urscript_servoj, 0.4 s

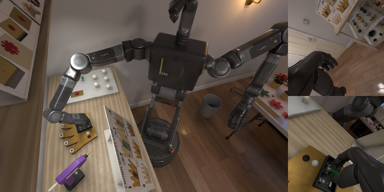R joints 81 54 -117 54 130 -90 -147, 387 -453 55, 0 0 -100, -73 69 0, 10, tips 15 34 124, 24 58 126, 6 59 125, -10 43 56, -22 42 51. L joints 40 138 -115 139 57 26 -30, 113 434 162, 36 27 -89, -77 63 -11, 60, tips 15 -9 124, 21 -84 125, 4 -84 125, -12 -85 122, -27 -84 111. Torso joints 378. Base. Camera 720 31 896, -63 -18 -75, -33 94 5
servoj([1.4167, 0.9418, -2.0473, 0.9380, 2.2743, -1.5678, -2.5607]) # right
rq_move(230) # right
set_thumb([0.015, 0.034, 0.124]) # right
set_index([0.024, 0.058, 0.126]) # right
set_middle([0.006, 0.059, 0.125]) # right
set_ring([-0.010, 0.043, 0.056]) # right
set_little([-0.022, 0.042, 0.051]) # right
servoj([0.7050, 2.4080, -2.0054, 2.4190, 0.9936, 0.4458, -0.5313]) # left
rq_move(95) # left
set_thumb([0.015, -0.009, 0.124]) # left
set_index([0.021, -0.084, 0.125]) # left
set_middle([0.004, -0.084, 0.125]) # left
set_ring([-0.012, -0.085, 0.122]) # left
set_little([-0.027, -0.084, 0.111]) # left
set_torso([0.378])
set_base([0.000, 0.000, 0.0000])

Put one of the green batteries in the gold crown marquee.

servoj([1.3820, 0.9220, -2.0382, 0.9024, 2.2774, -1.5578, -2.5815]) # right
rq_move(255) # right
set_thumb([0.017, 0.044, 0.121]) # right
set_index([0.022, 0.052, 0.123]) # right
set_middle([0.006, 0.056, 0.124]) # right
set_ring([-0.010, 0.042, 0.056]) # right
set_little([-0.021, 0.041, 0.051]) # right
set_index([0.021, -0.084, 0.126]) # left
set_ring([-0.012, -0.086, 0.122]) # left
set_little([-0.028, -0.087, 0.109]) # left
set_base([0.000, 0.000, -0.0004])
